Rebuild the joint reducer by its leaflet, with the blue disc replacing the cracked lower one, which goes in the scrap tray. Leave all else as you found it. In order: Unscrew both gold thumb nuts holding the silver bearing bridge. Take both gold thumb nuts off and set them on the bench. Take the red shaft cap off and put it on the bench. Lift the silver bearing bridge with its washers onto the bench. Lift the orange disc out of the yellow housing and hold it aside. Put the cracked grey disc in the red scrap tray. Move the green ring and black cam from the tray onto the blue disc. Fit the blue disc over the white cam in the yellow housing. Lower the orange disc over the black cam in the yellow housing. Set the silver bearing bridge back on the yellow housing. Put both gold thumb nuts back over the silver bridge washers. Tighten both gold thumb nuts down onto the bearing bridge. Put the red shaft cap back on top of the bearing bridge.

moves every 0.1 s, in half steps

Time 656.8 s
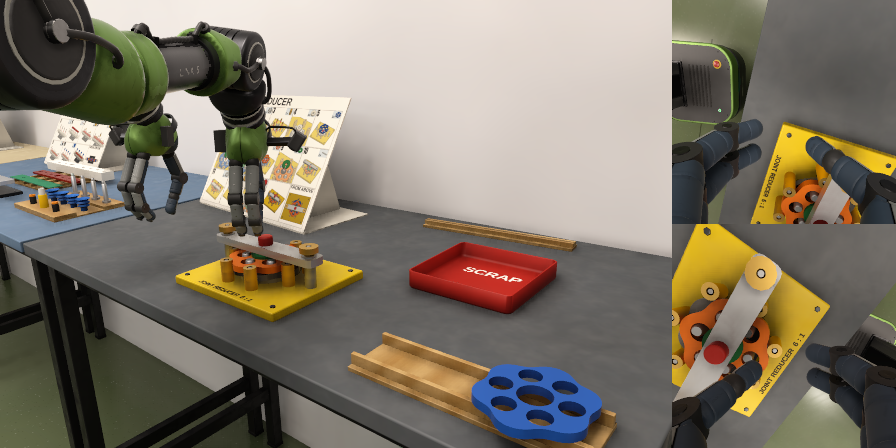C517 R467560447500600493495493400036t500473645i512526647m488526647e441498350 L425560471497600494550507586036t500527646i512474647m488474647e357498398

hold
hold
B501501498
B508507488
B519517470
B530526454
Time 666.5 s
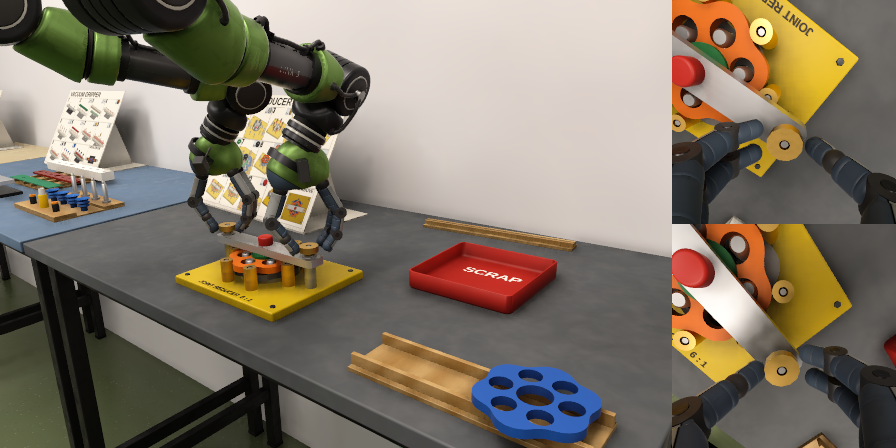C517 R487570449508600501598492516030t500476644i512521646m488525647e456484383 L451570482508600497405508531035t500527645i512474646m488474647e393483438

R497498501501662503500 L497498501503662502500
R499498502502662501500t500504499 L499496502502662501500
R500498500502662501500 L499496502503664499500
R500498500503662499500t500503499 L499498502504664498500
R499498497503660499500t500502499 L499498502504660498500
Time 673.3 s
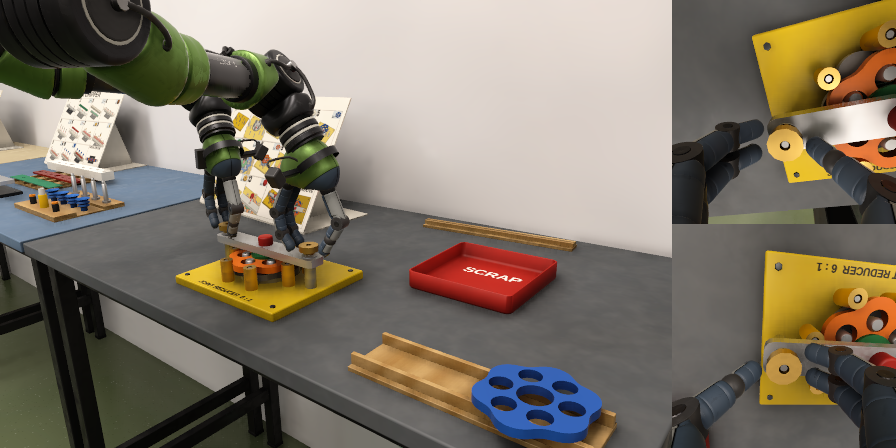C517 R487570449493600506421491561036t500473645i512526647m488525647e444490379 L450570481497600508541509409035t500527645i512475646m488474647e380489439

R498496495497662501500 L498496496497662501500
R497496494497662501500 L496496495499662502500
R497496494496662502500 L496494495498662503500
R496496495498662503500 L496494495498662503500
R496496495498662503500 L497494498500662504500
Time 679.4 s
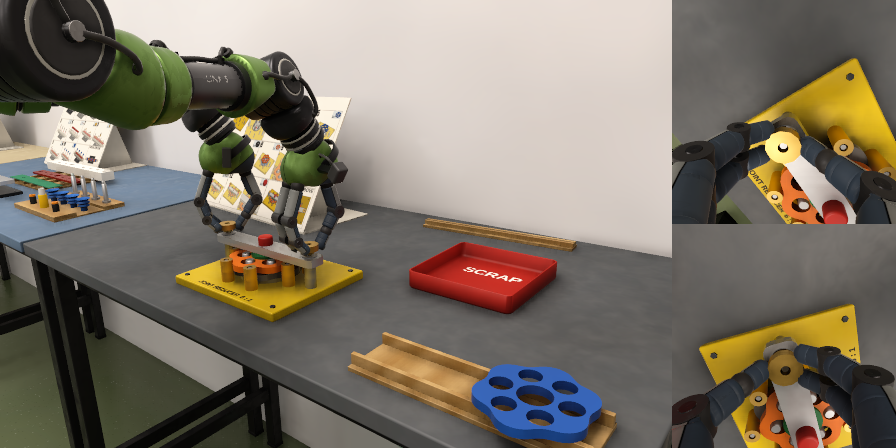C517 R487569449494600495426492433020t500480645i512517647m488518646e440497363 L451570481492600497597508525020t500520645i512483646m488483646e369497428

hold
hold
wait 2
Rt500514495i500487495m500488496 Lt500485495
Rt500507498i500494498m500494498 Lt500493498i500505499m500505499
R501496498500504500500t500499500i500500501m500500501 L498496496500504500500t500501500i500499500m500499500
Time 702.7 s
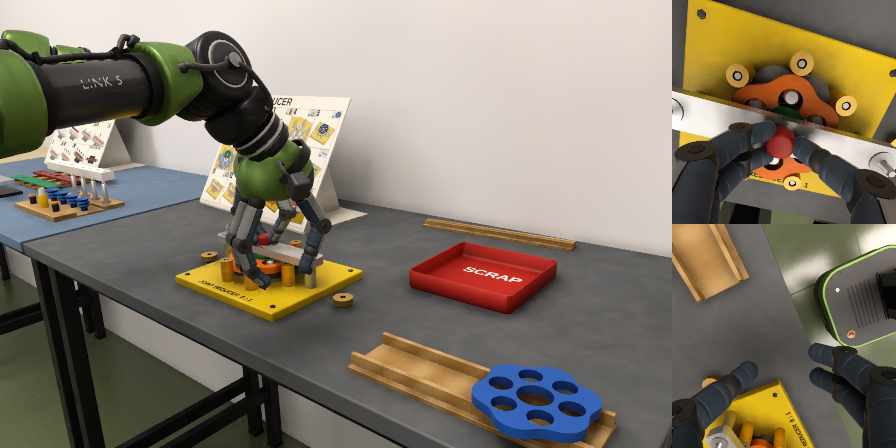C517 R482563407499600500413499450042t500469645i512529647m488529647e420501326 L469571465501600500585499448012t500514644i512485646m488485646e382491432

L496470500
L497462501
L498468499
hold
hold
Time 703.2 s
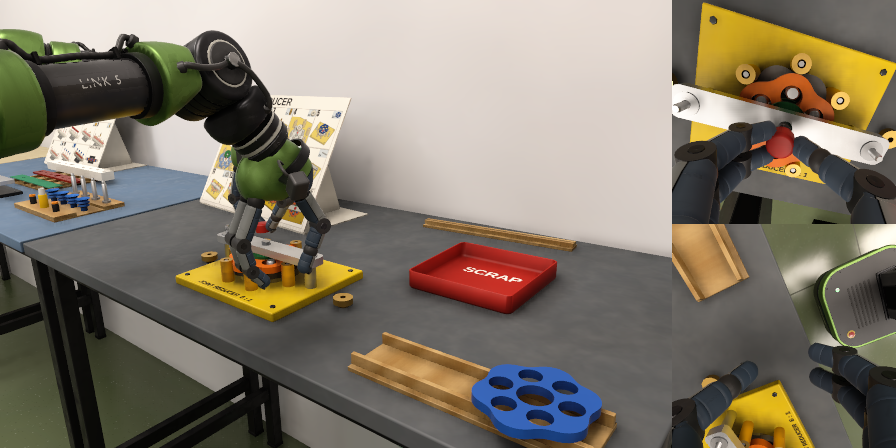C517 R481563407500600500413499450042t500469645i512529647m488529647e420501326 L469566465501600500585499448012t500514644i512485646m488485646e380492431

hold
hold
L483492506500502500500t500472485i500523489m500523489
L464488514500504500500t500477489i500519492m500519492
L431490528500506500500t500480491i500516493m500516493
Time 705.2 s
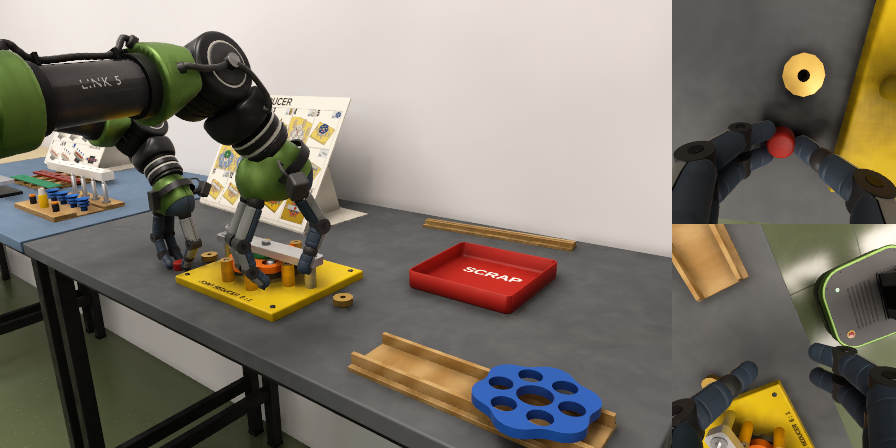C517 R481563407500600500413499450042t500469645i512529647m488529647e420501326 L428587482500600500577500437014t500516645i512484646m488485646e363497432

hold
hold
hold
hold
R498498499501526498500t500496500i500505500m500505500 Lt500492497i500507498m500507498
R498498499501552498500t500487500i500513500m500513500 L499498497t500497499i500502499m500502499
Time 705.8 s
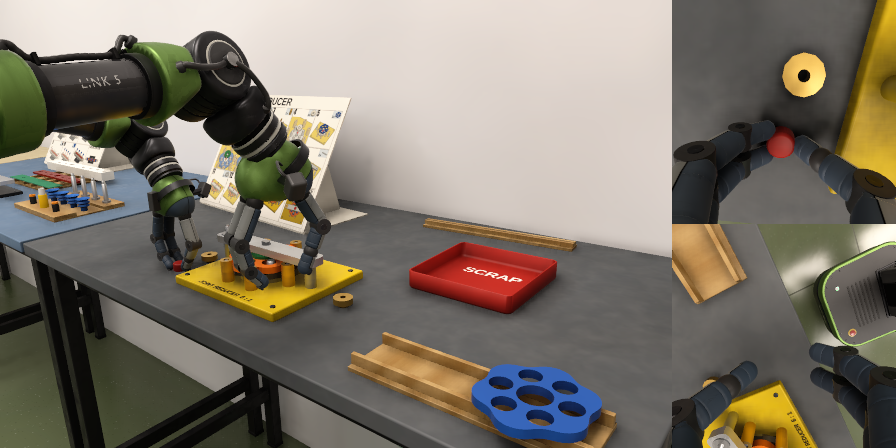C517 R481563407500600500410500455046t500468645i512531647m488531647e420501326 L428587482500600500577500437014t500516645i512484646m488484646e363497432

R499498502501584498500t500480500i500521500m500521500 Lt500501500i500499500m500499500
R502498505503606499500t500475500i500526500m500526500 Lt500502500i500498500m500498500
R505498512505620498500t500474501i500527500m500527500 Lt500503500i500497500m500497500
R509498517508626498500t500479500i500522499m500522499 L498496499t500504500i500496500m500496500
R515496522511626497500i500513499m500513499 L498480499t500514500i500488500m500488500
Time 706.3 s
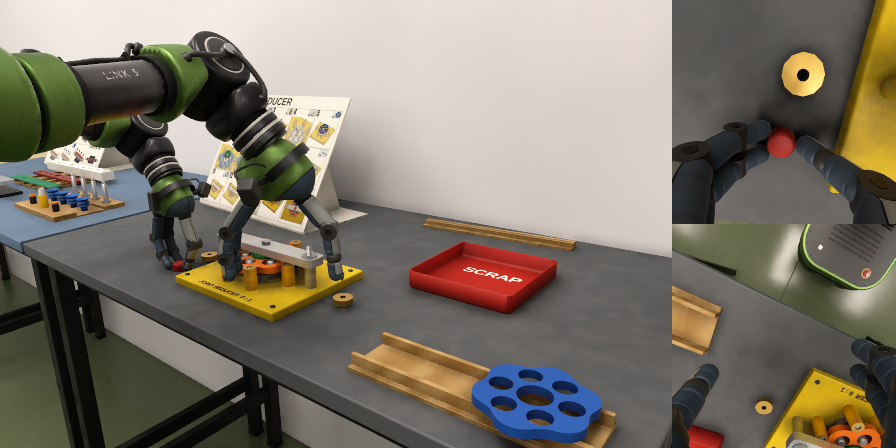C517 R482564409500600503404500527117t500433646i512566647m488566647e425502333 L428587482500600500577500437023t500520645i512480646m488480646e363497432

R520494530514624499500 L498460499t500515500i500487500m500488500
R528490539523622499500 L498436499t500511500i500490500m500490500
R537488548531618502500t500499500 L499420497500504500500
R544484552536620502500 L499414493500522500500
R546480553541624505500 L505414487500544500500
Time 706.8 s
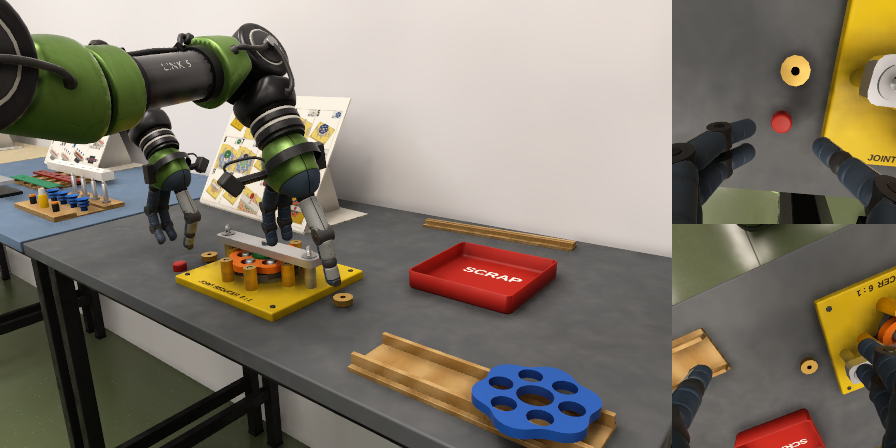C517 R488562418509598519455487588123t500429646i512569646m488569647e432501347 L428574481500600500574500432047t500533645i512468647m488468647e360499429

R543478550542630510500 L517426487505570498500
R541476546545632514500 L533440491512592495500
R535480536544634520500 L548456497521606491500
R525484525540636523500 L560470499526614490500
R513492510533636530500 L564480497531622490500
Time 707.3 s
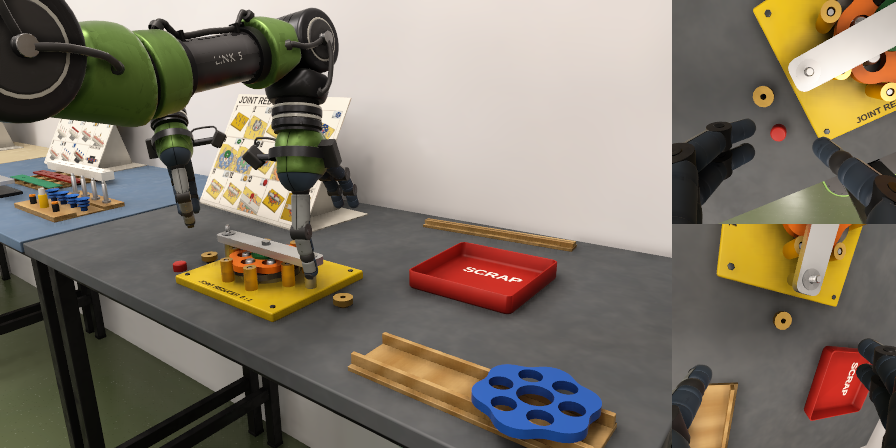C517 R496558427523591533542460581123t500429646i512569646m488569647e438500353 L436564481508599511518509402048t500533645i512468647m488468647e366497432

R498498495526638535500 L562486492532630493500
R484506475518636542500 L557490484534636496500
R472514461511636550500 L553492479535640499500
R464518450505632551500 L542494471532642504500
R457520441498626552500 L533496466530642508500
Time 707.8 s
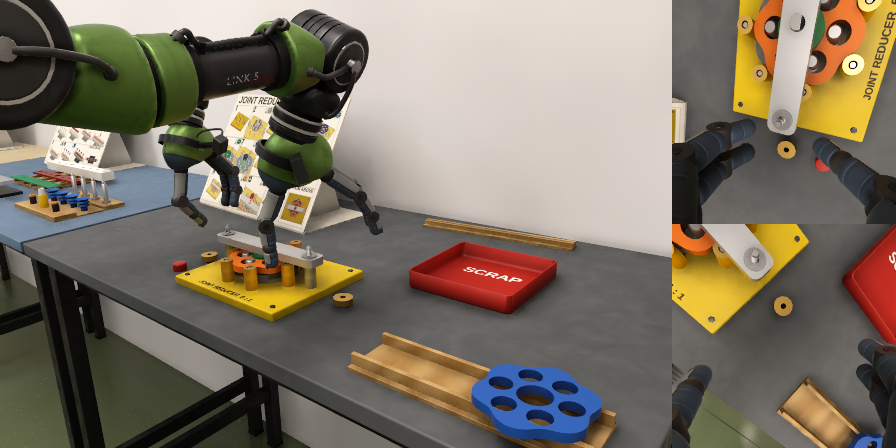C517 R492560421521596520597477508123t500429646i512569646m488569647e438500349 L447563478525595518434530432048t500533645i512468647m488468647e374494431

R437520421481598549500 L517496457526642515500
R421518407470566549500 L503498449522642522500
R432512425472536537500 L490500441520642530500
R458506453483516522500 L477502434518642533500
L469504432515638534500
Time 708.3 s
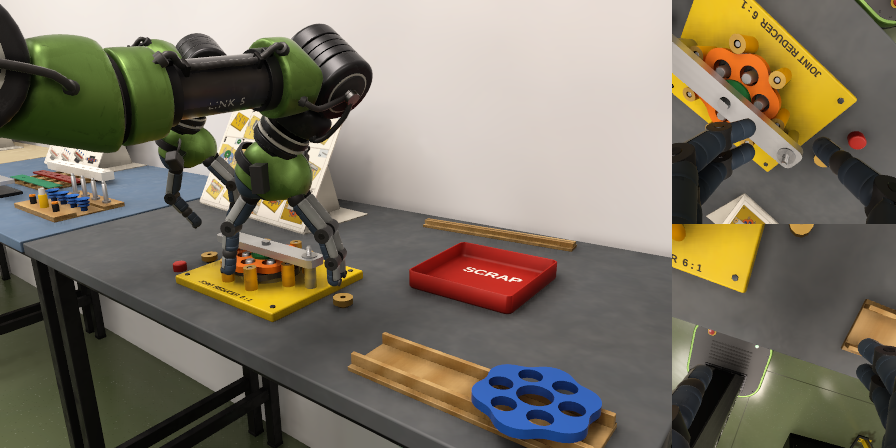C517 R481563407501600501596500472123t500429646i512569646m488569647e434501343 L447563467523597508405520522048t500533645i512468647m488468647e374496424

L466504430511634534500
L462502433509630533500
L461500434507626529500
L465500439505626524500
L472500443505626519500
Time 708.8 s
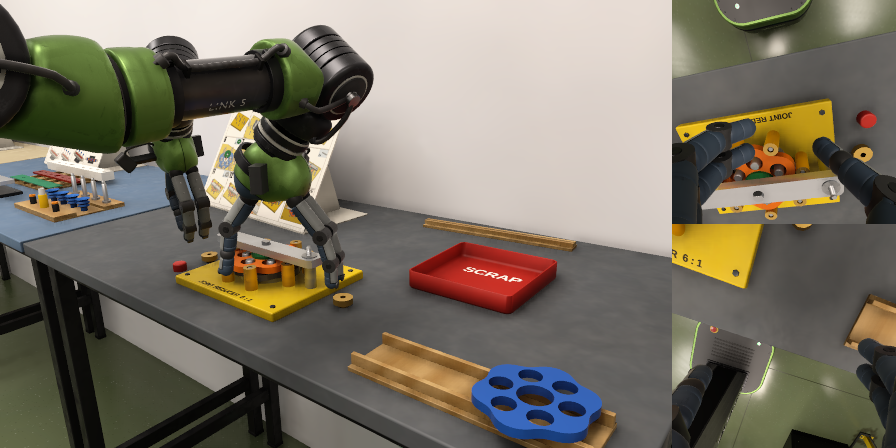C517 R481564407499600500596501472123t500429646i512569646m488569647e434501343 L441564454506600500455503589048t500533645i512468647m488468647e364500416

L480500450504628514500
L489500455504630509500
L496500459502632505500
L501500462501630503500
L504504468500610500500
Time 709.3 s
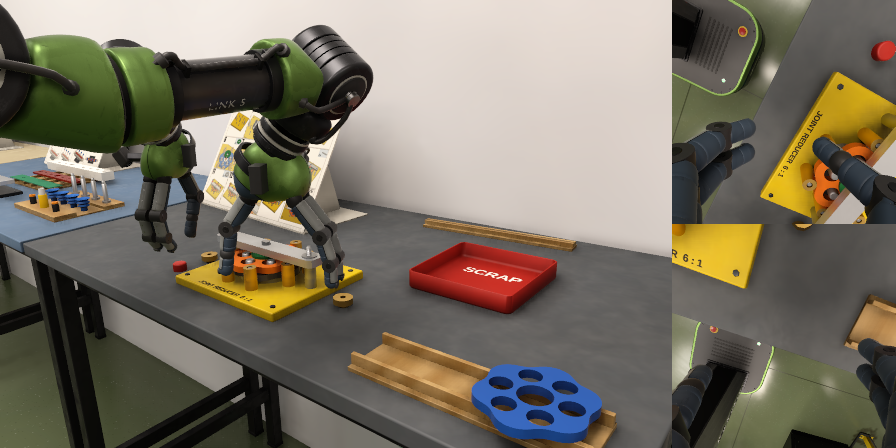C517 R481564407500600500596501472123t500429646i512569646m488569647e434501344 L439564446499600499541501591048t500533645i512468647m488468647e350502411

L505508475501586498500
L503508486501554498500
hold
hold
hold
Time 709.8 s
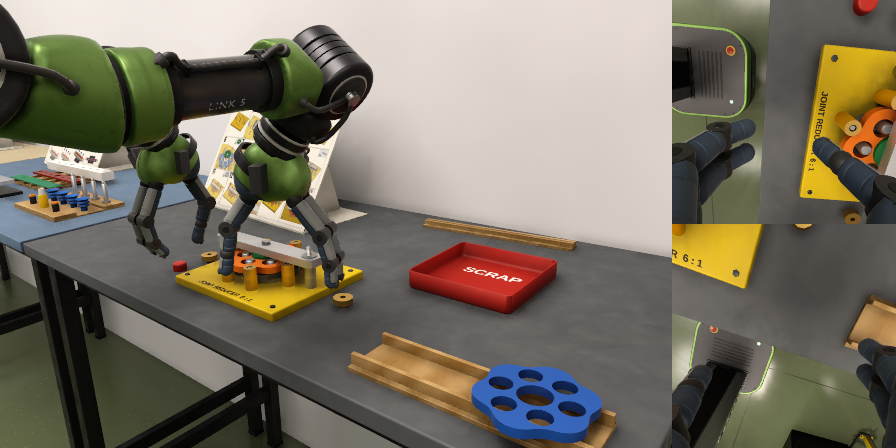C517 R481564407500600500596500472123t500429646i512569646m488569647e434501344 L440565443499600500567500575048t500533645i512468647m488468647e345502410

hold
hold
hold
B507499500
B519496500
B531494500
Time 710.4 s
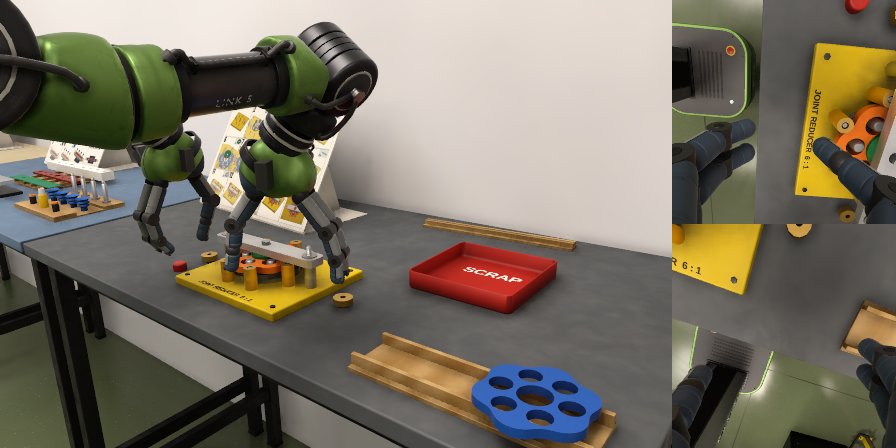C517 R483563409500600501596500472123t500429646i512569646m488569647e437501346 L443564446500600501567500575048t500533645i512468647m488468647e348502412

B541492500
B547491500
B549490500
B545491500
B538492499
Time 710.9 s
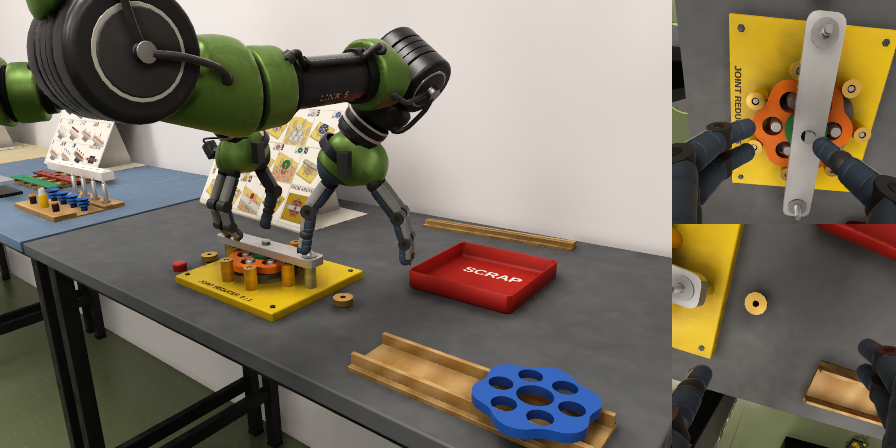C517 R506564426499600500596501472123t500429646i512569646m488569647e457501361 L465566462499600500567501575048t500533645i512468647m488468647e367502427

B528494499
B516497500
hold
hold
hold
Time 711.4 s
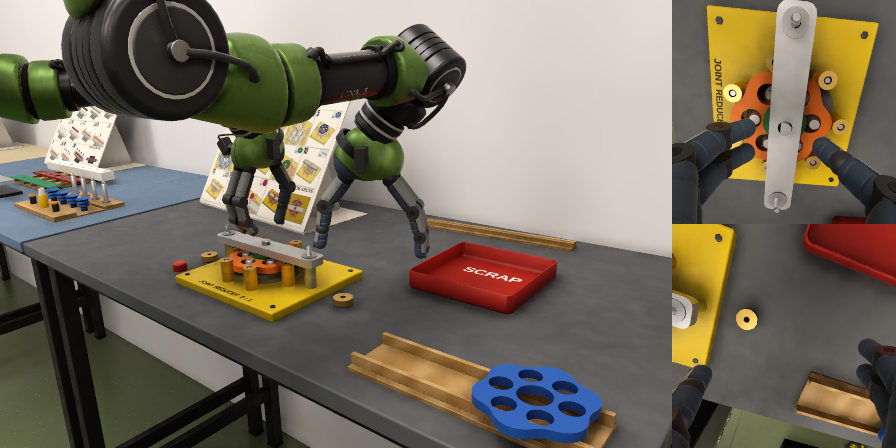C517 R509563428500600500596500471123t500429646i512569646m488569647e462501365 L468565465499600500567500575048t500533645i512468647m488468647e373502432

L500500500
hold
hold
hold
hold
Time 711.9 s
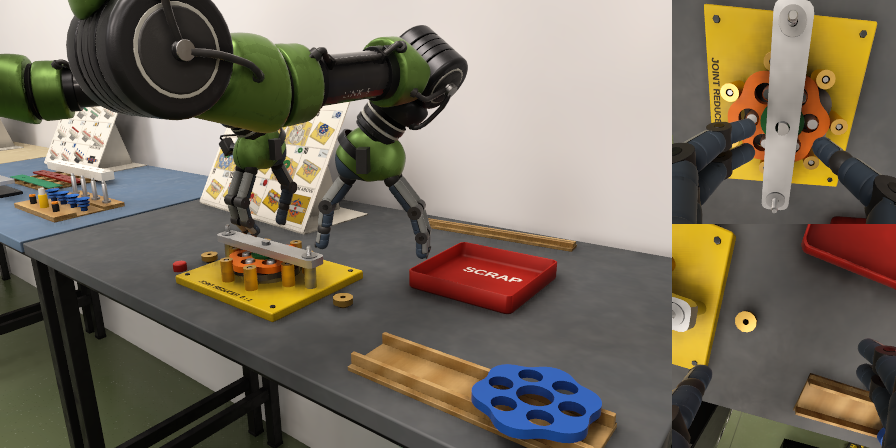C517 R510564429499600500596501472123t500429646i512569646m488569647e463501365 L469565465499600500567501575048t500533645i512468647m488468647e374502432

hold
L495516497
L497534498499500497500
L498550499
L498552499
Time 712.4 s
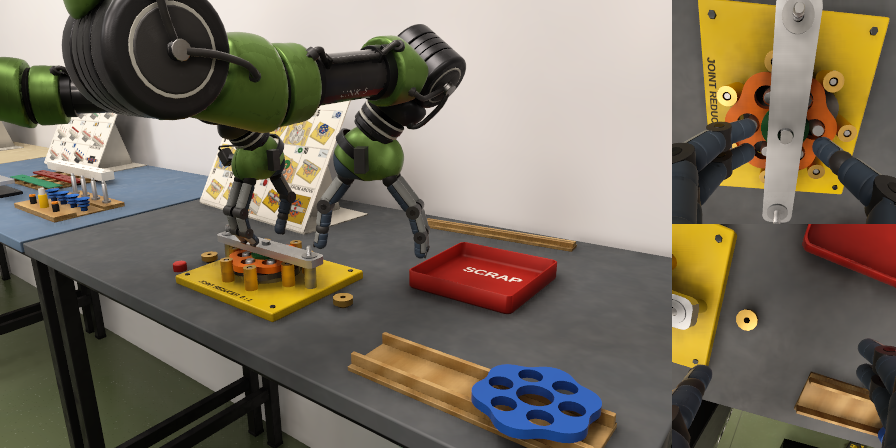C517 R509564429500600500596500472123t500429646i512569646m488569647e463501365 L469570465500600500567500575048t500533645i512468647m488468647e374502432

L499538497
hold
hold
hold
L498500499
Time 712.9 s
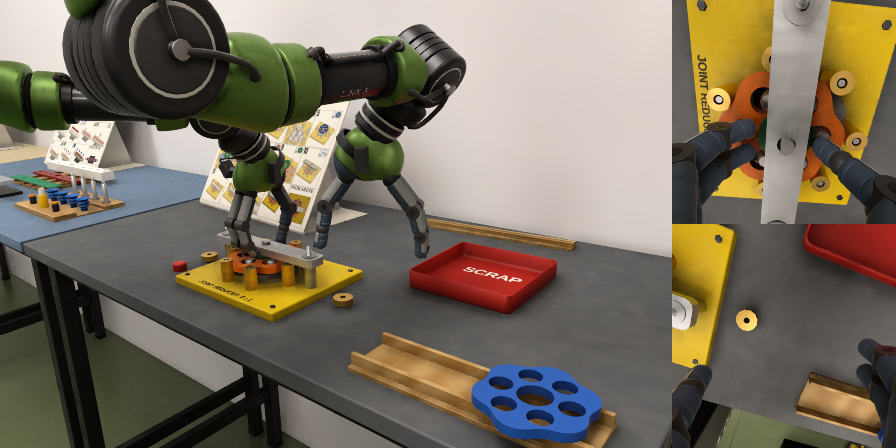C517 R509564429500600500596500472123t500429646i512569646m488569647e463501365 L469574464500600500567500575048t500533645i512468647m488468647e374502432

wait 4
L497498501
hold
hold
hold
Lt500496500i500504500m500504500
L498500499t500495500i500505500m500505500
Lt500495500i500505500m500505500
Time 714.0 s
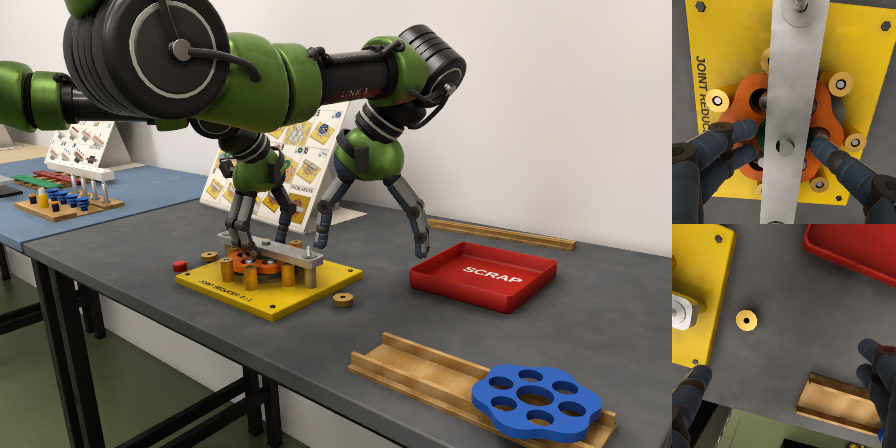C517 R509564429500600500596500472123t500429646i512569646m488569647e463501365 L469574465500600500567500575043t500530645i512471647m488471647e374502432

Lt500495500i500505500m500505500
Lt500495500i500505500m500505500
Lt500495500i500505500m500505500
Lt500501500i500505500m500505500
Lt500501500i500501500m500501500
Lt500494498i500503499m500503499
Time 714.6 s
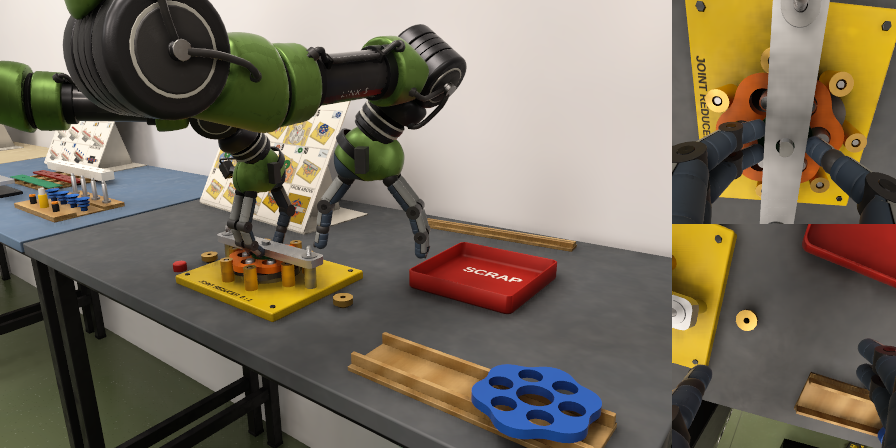C517 R509564429500600500596500472123t500429646i512569646m488569647e463501365 L469574465500600500567500575033t500527646i512477647m488477647e374502432

Lt500488497i500506498m500506498
L500498500t500484495i500509497m500509497
L498490499t500486496
L498480499i500510497m500510497
R498498499 L498472499
L498466499
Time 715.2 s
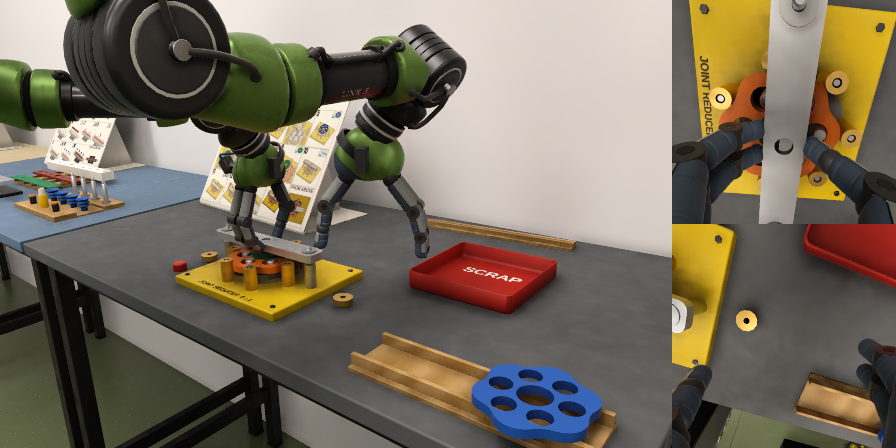C517 R509564429500600500596501472123t500429646i512569646m488569647e463501365 L469572465500600500567500575029t500523645i512477646m488477646e374502432

L498462499
L498458499
L498456499
L500458500
L511470513
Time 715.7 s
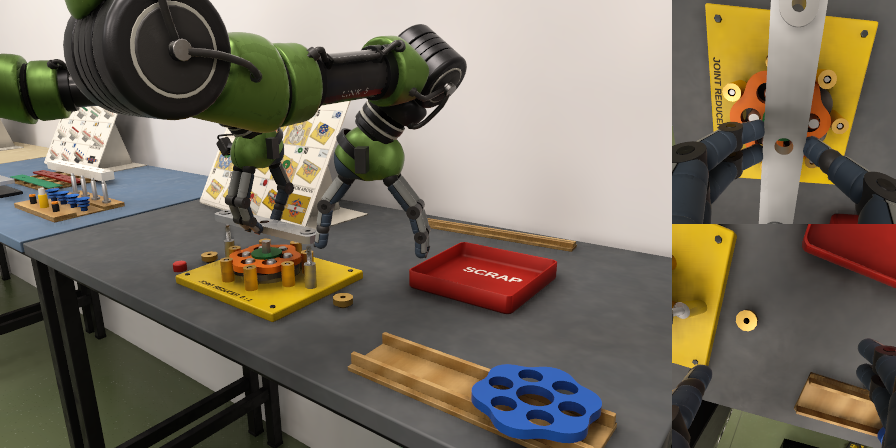C517 R509564429500600500596501472123t500429646i512569646m488569647e463501365 L469564465500600500567500575029t500523645i512477646m488477646e373502432

L525484528
L546492549
L561498567
L575500579
L582500587
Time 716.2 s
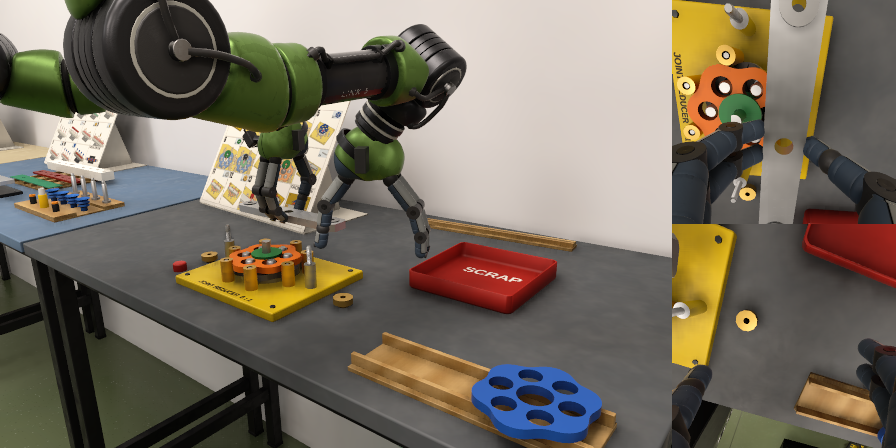C517 R509564429500600500596500472123t500429646i512569646m488569647e463501365 L479564476500600499567500575029t500523645i512477646m488477646e384501435

L586500592
L585500594
L579512588
L569526578
L547548554
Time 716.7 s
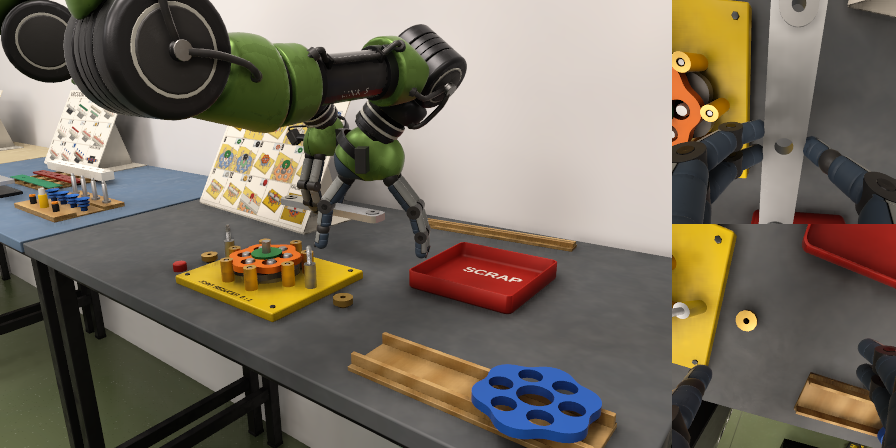C517 R509564429500600500596500472123t500429646i512569646m488569647e463501365 L496567493500600499567501575029t500523645i512477646m488477646e404495445

L526566531
L509578512
L501580503
L497572498
L498560496
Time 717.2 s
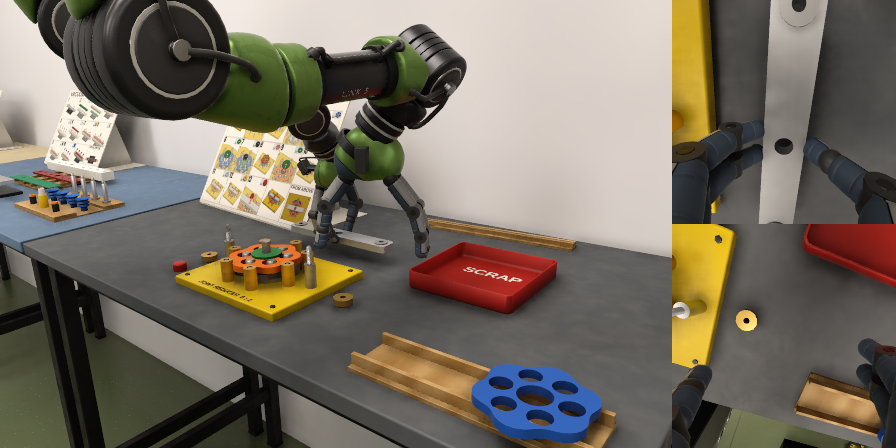C517 R509563429500600500596500472123t500429646i512569646m488569647e463501365 L498582496500600500567500575029t500523645i512477646m488477646e414490450

L498544496
L497532498
L498518499
hold
hold
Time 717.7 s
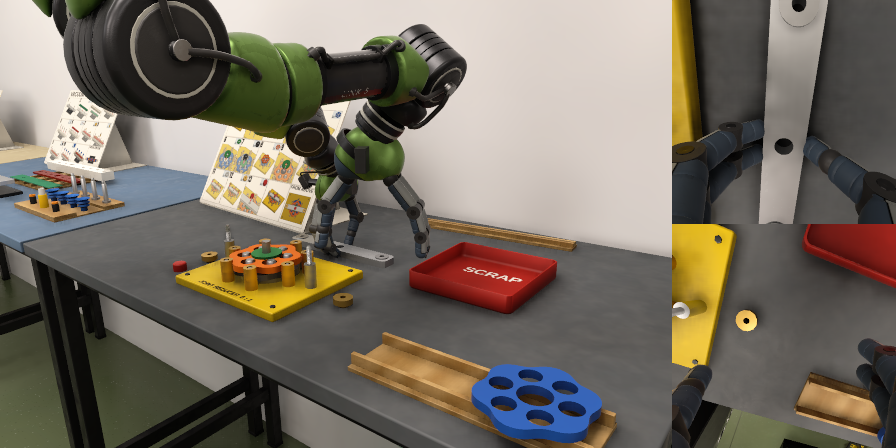C517 R509563429500600500596500472123t500429646i512569646m488569647e463501365 L498587496500600500567500575029t500523645i512477646m488477646e418488452

hold
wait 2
Lt500494499i500505499m500505499
Lt500501500i500501500m500501500
Lt500502500i500499500m500499500
L497496498t500503500i500497500m500497500
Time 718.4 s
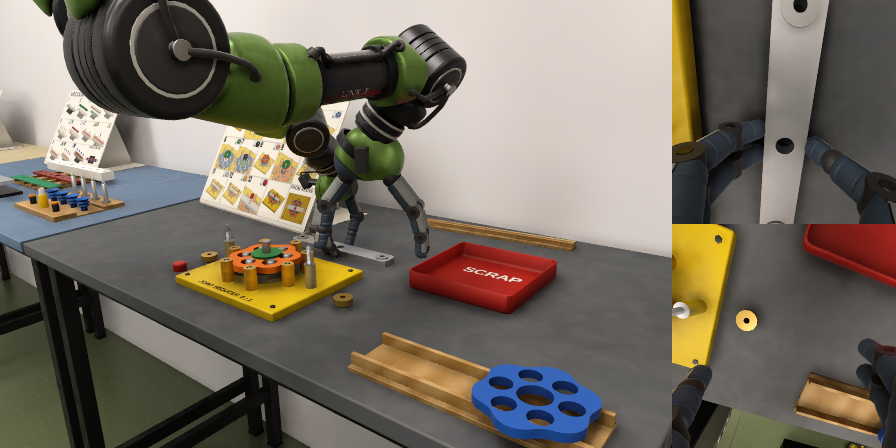C517 R509564429500600500596500472123t500429646i512569646m488569647e463501365 L498587496500600500567500575032t500526645i512477646m488477646e418487452

L497480498t500503500i500496500m500496500
L497458498t500507500i500491500m500491500
L498434499t500516500i500484500m500484500
L495420497t500522500i500478500m500478500
L492410493500496500500t500526500i500474500m500474500
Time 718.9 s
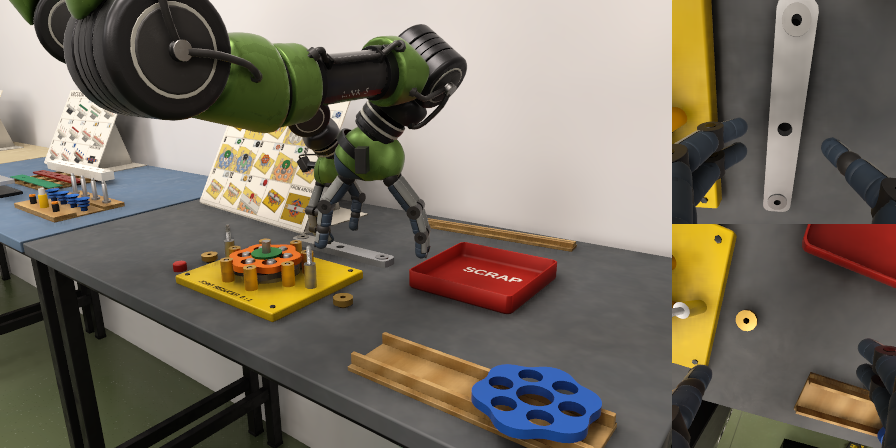C517 R509564429500600500596501471123t500429646i512569646m488569647e463501365 L498578496501600500566500575070t500545646i512457647m488457647e413491450

L488410489500494500500t500527500i500473500m500472500
L485430482500490500500t500522500i500478500m500478500
L482454478500488500500i500486499m500486499
L479472477500486500500
L477482476499484502500
